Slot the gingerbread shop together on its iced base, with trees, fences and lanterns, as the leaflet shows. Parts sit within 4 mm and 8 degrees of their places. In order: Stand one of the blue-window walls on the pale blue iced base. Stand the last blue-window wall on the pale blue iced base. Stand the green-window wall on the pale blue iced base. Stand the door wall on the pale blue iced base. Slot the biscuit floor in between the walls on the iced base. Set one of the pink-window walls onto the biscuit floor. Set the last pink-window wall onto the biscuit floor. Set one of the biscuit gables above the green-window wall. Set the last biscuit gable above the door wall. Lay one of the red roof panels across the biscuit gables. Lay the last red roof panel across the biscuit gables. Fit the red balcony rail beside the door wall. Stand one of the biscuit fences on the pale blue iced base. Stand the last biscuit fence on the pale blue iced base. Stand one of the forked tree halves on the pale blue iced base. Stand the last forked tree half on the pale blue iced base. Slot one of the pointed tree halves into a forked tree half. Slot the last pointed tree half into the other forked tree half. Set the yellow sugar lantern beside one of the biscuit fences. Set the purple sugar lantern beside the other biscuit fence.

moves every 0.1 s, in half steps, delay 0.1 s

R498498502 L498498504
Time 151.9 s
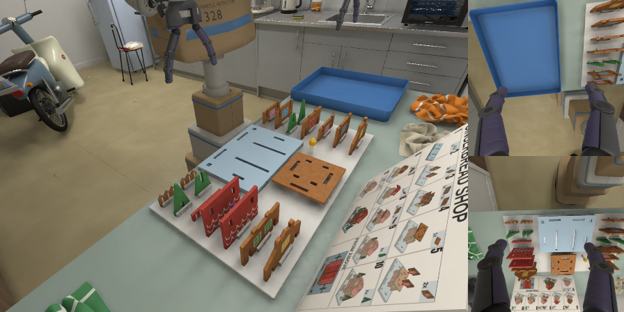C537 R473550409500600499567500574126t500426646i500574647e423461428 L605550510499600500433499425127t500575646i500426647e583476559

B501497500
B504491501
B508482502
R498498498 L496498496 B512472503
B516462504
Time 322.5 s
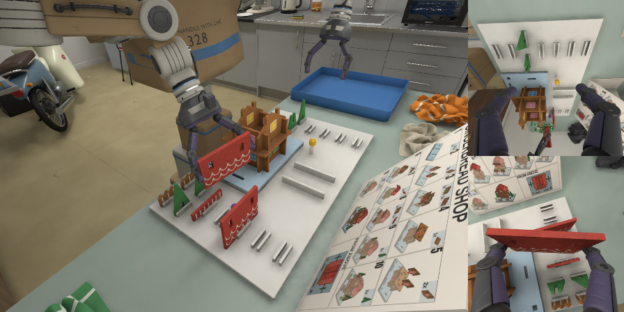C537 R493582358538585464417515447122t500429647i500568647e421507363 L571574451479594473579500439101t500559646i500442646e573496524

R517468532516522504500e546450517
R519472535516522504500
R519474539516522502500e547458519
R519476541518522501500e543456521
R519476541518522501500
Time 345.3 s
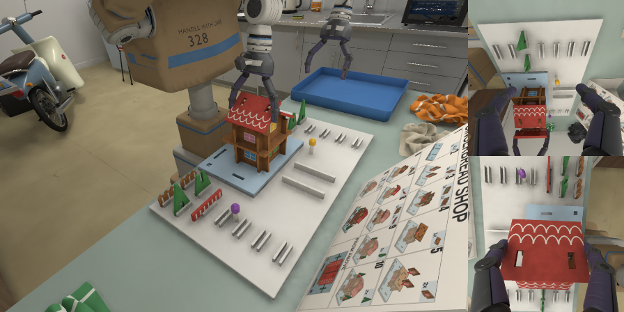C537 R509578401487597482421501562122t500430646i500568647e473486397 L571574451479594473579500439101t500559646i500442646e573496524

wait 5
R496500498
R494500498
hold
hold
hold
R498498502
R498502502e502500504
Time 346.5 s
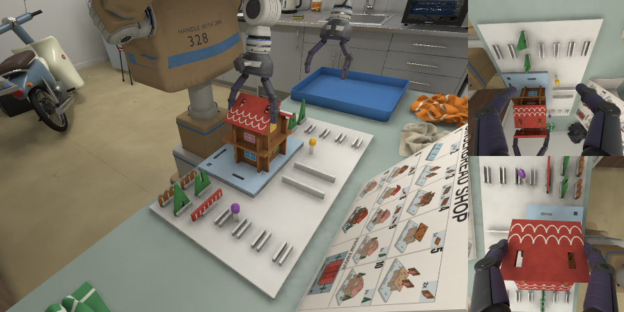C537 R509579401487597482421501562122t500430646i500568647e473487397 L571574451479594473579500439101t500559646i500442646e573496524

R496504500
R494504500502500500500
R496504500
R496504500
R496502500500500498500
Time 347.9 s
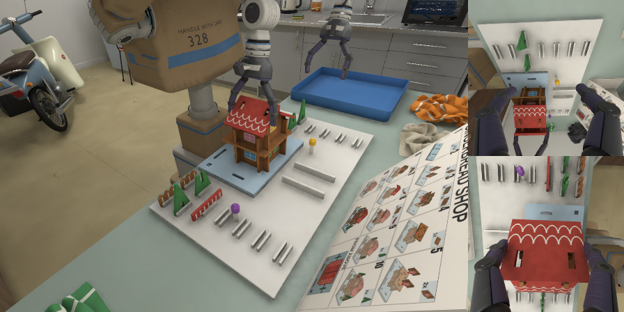C537 R509581401488598483421501562122t500430646i500568647e473487396 L571574451479594473579500439101t500559646i500442646e573496524

R496502500
R496504500
R498504500
R498504500
hold
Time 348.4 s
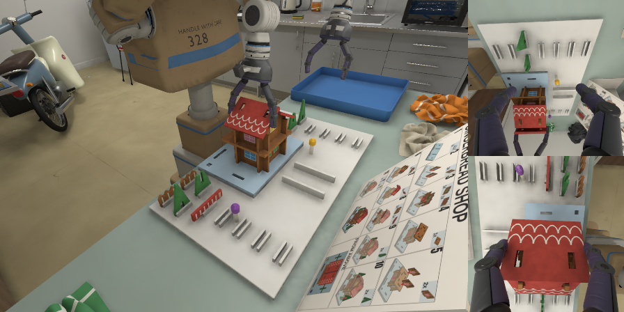C537 R509582401488598483421501562122t500430646i500568647e473488396 L571574451479594473579500439101t500559646i500442646e573496524

R496500502
hold
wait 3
R498498500
R498500500
R498502500
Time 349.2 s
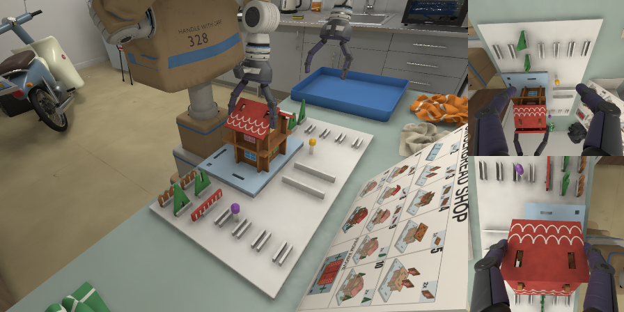C537 R509583401488598483421501562122t500430646i500568647e473488396 L571574451479594473579500439101t500559646i500442646e573496524

R496502500
R496502500
R496504500
R498506500
R498506500
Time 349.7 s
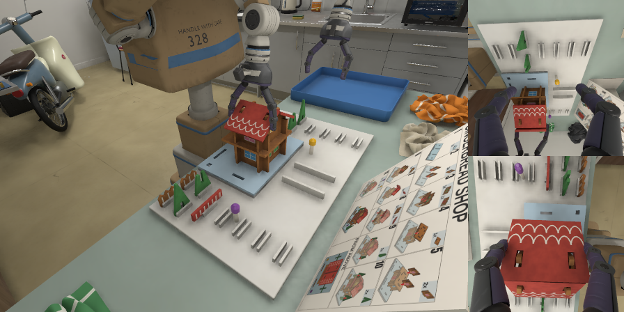C537 R509584401487598483421501562122t500430646i500568647e474490395 L571574451479594473579500439101t500559646i500442646e573496524

R498504502
R498504502i500455502
R498504500
R498504500
R498502500
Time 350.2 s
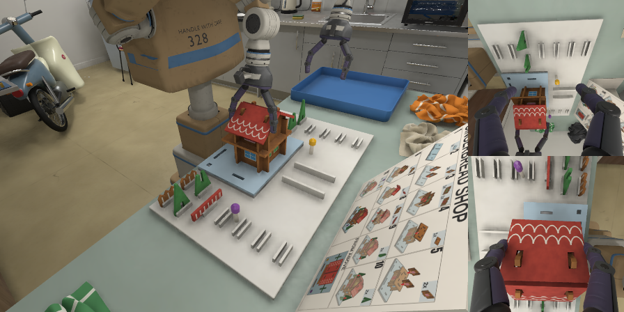C537 R509586401488598483421501562122t500430646i500568647e474491395 L571574451479594473579500439101t500559646i500442646e573496524

R496502502
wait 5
Rt500513503i500478504
R498498500t500501500i500500501
Rt500498500i500502500
Rt500498500i500502500
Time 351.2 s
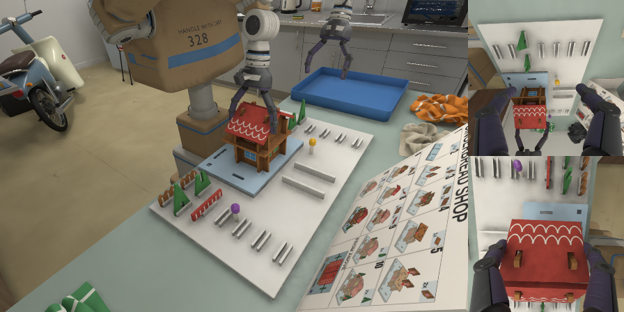C537 R509587401488598483421501562125t500428646i500570647e474491395 L571574451479594473579500439101t500559646i500442646e573496524

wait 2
Rt500492496i500509496
Ri500511495
hold
Rt500498499i500504498
hold
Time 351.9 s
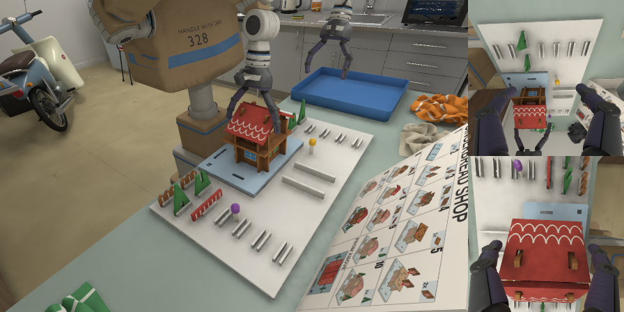C537 R509587401488598483421501562126t500419642i500581643e474491395 L571574451479594473579500439101t500559646i500442646e573496524

hold
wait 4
R496490502
R498482502
R498468500
R498460500
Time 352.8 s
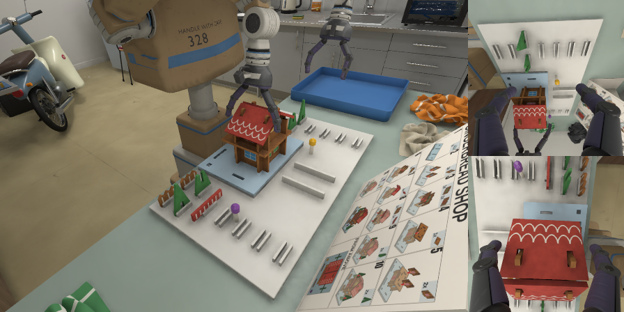C537 R509585401488598483421501562126t500419642i500581642e473489396 L571574451479594473579500439101t500559646i500442646e573496524

R496452498500502500500
R494456494500506498500t500502501i500499501
R488466486500512496500t500501501
R481480477500520494500t500501501
R475494469502528492500t500504502i500493503
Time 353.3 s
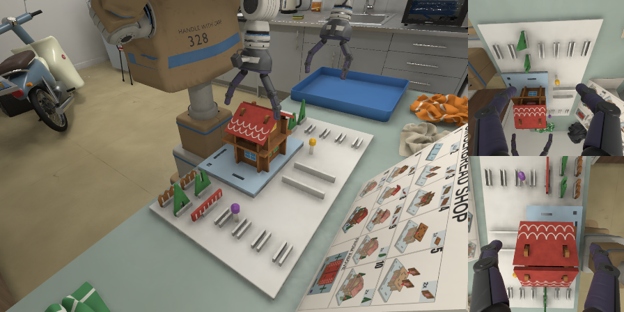C537 R508575399489598483425503566126t500420643i500581643e468484394 L571574452479594473579500439101t500559646i500442646e573496524

R473504465502532490500t500501500i500497501
R471508463502534488500t500504502i500493503
R471508463502534488500t500499500i500501500e459508459
R473506463502534488500t500503501i500495502
R471506463502534488500t500506502i500492503
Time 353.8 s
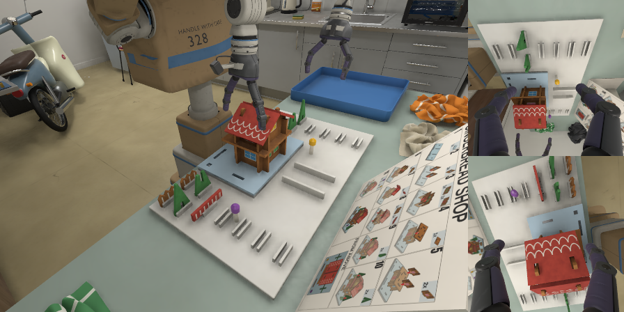C537 R501577390494599488447507585126t500422644i500576645e457486383 L571574451479594473579500439101t500559646i500442646e573496524

R471506463502534488500t500505502i500494502
R471506463502534488500t500501501i500500501
R473506461502534488500t500497500i500505499
R471508461500534488500t500498500i500504499
R471510463500534490500
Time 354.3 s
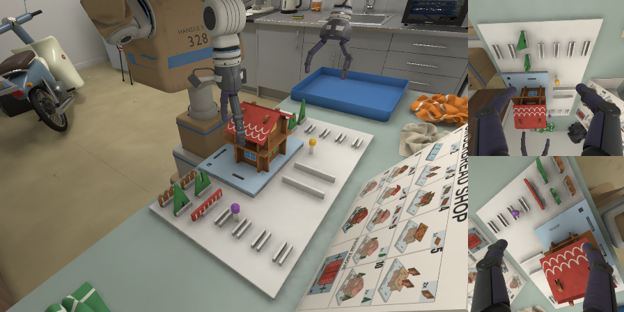C537 R495579380502599490476510597126t500425646i500574647e444490374 L571574451479594473579500439101t500559646i500442646e573496524

R471512467502534490500t500501500i500499500
R473520471502534488500t500501500i500499500
R473530475500534488500t500501501i500498501
R473538477500534488500t500501500i500500499e467528481
R475542481502534488500i500499500
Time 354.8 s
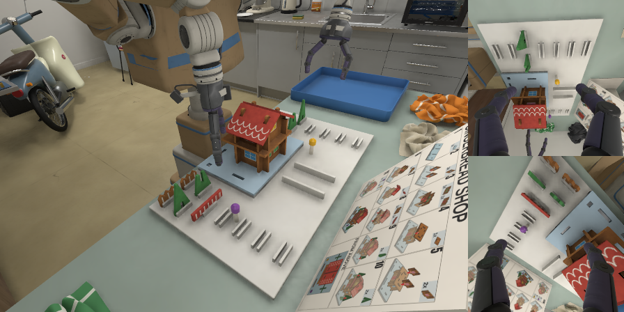C537 R488585371509599489508510599126t500426646i500573647e433496368 L571574451479594473579500439101t500559646i500442646e573496524

R475542481502534488500t500505501i500494502
R475542481502532488500t500501500i500499500
R473544481500534488500
R474542483500534488500t500499500e464550485
R473542481500534488500t500500499
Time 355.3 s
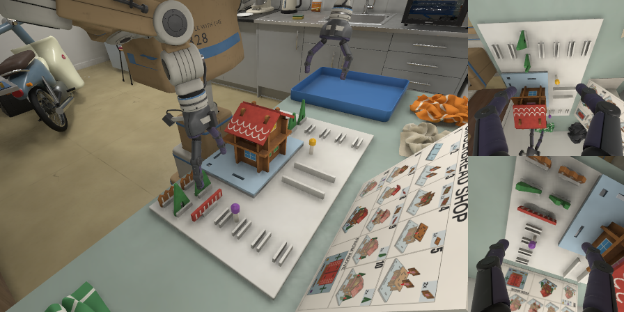C537 R483596366515598487536507593125t500428647i500570647e425504364 L571574451479594473579500439101t500559646i500442646e573496524

R475542481502532488500
R478542483502528488500t500504501i500494502
R482542489500522490500t500501500i500500499
R488540494500514494500t500499500i500501500
R494536498500508498500t500500499i500501500
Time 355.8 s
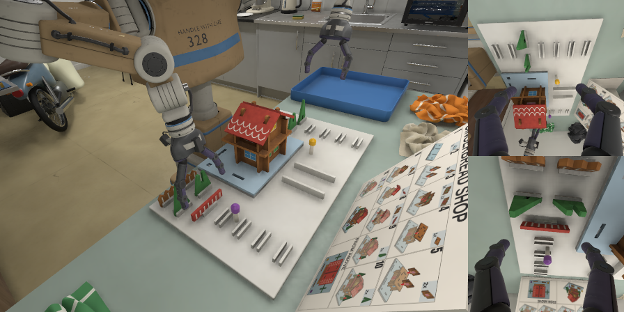C537 R477609361521596483560501580122t500430647i500569647e416516362 L570574451479594473579500439101t500559646i500442646e573496524

R498536502t500499500i500501500e506530496
R500534502
R498534502
R498530504
R500522504
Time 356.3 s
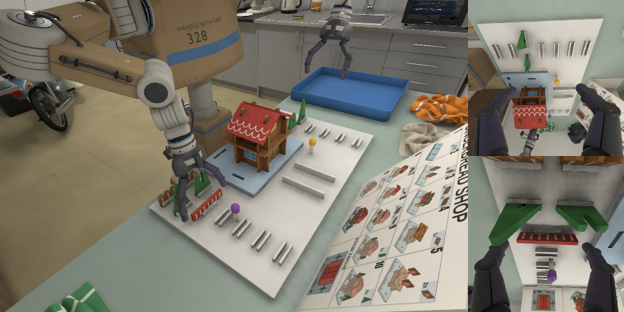C537 R476619361520596483562501578125t500429646i500570647e417522361 L571574451479594473579500439101t500559646i500442646e573495524

R500512504
hold
R500498502
hold
hold
hold
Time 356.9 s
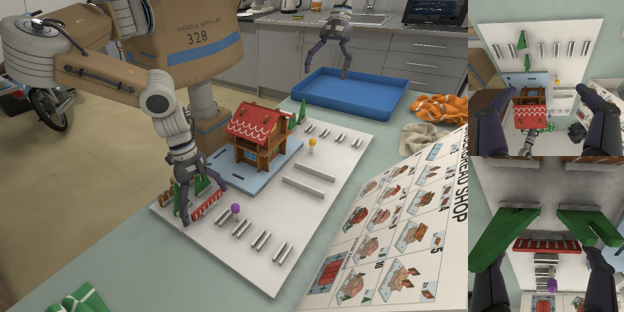C537 R477622361521596483562501578125t500429646i500570647e418523361 L571574451479594473579500439101t500559646i500442646e573495524

hold
hold
R502496504
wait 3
R500496504t500503501i500497501
R502494504t500510502i500486503
Rt500505499i500496499
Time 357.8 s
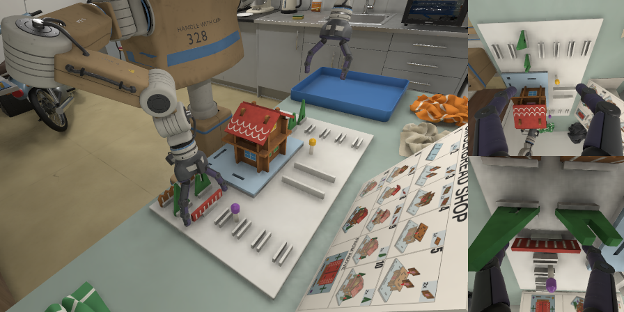C537 R477622361521596483562501578118t500432647i500567648e418523361 L571574451479594473579500439101t500559646i500442646e573495524

Rt500502499
Rt500500499i500501498
Ri500498499
Rt500503500i500496500
Rt500504500i500495500
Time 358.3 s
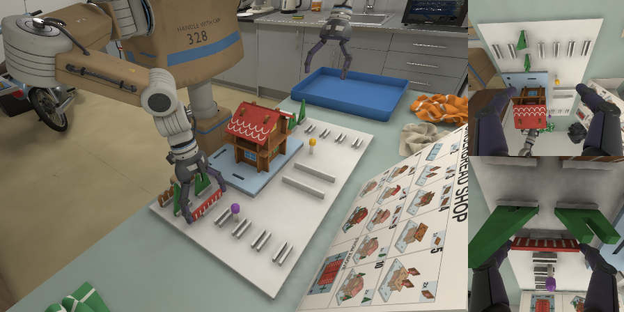C537 R477621361521596483562501578109t500436647i500562647e418523361 L571574451479594473579500439101t500559646i500442646e573495524

Ri500495500
Rt500504501i500492502
Rt500514502i500476502
R500494502t500525501i500462499
R500490502t500528501i500459498
R500484504t500529500i500459497
R498478504i500458497
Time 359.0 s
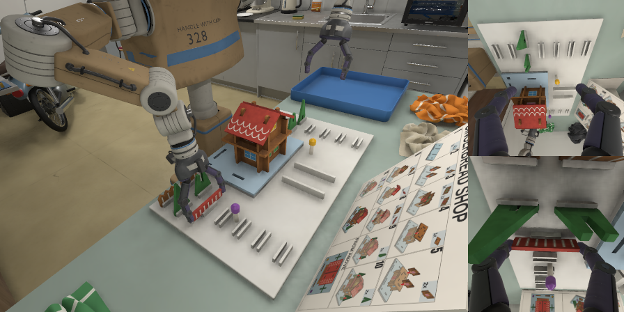C537 R477620361521596483562501578103t500439647i500559647e418522361 L571574451479594473579500439101t500559646i500442646e573495524

R498470504
R498460502
R498448504
R498438506502500502500
R494430516506500508500
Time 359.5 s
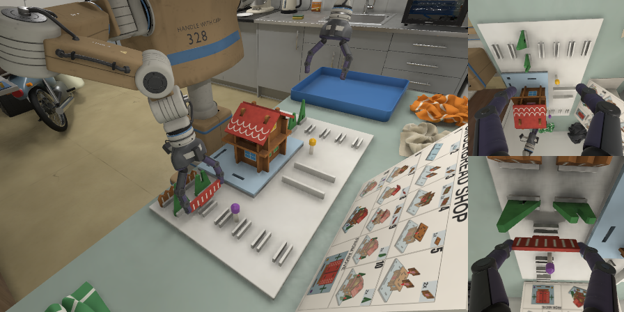C537 R477609362521596483562500579103t500439646i500559647e415518362 L570574451479594473579500439101t500559646i500442646e573495524

R489426524510500514500
R483434540513500520500
R482442559515500522500e538448507
R480462575515500520500e542450509
R480476587512500518500
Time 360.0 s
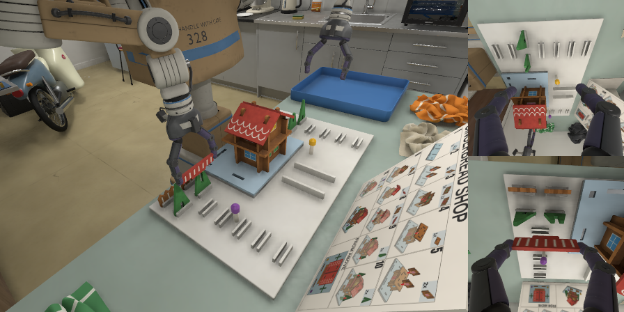C537 R473595373507600494562500579103t500439646i500559647e420507363 L571574451479594473579500439101t500559646i500442646e573495524

R487486592510500514500
R497492592508500512500
R513496592
R530498587e587484518
R546500585500500498500
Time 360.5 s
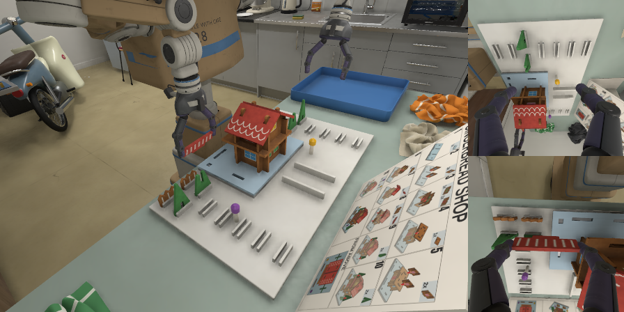C537 R474593395499600499562502578103t500439646i500559647e437502366 L571574451479594473579500439101t500559646i500442646e573495524

R554498581498500494500
R554498575496498492500
R554496571494498490500
R550496563492500486500e579488552
R550494557488500482500
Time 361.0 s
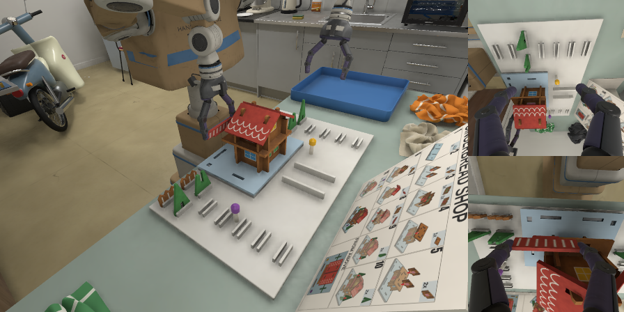C537 R489593413506600493562501579103t500439646i500559647e461499377 L571574451479594473579500439101t500559646i500442646e573495524

R545492551485500480500e566470570
R541494545487500480500e558470572
R533498533490500484500
R525504521494500488500
R514512510496500494500
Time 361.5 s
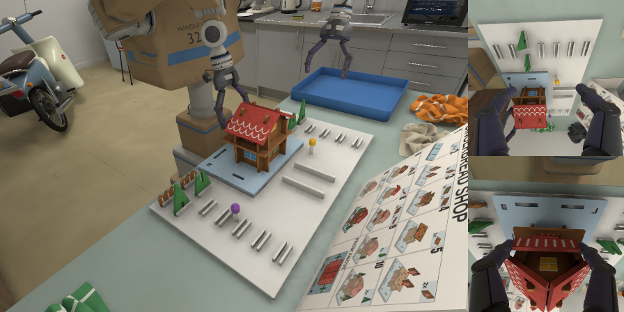C537 R499593423520596483562501578103t500439646i500559647e476494393 L571574452479594473579500439101t500559646i500442646e573495524

R508514500
R504510496
R500506496
R498502498
hold
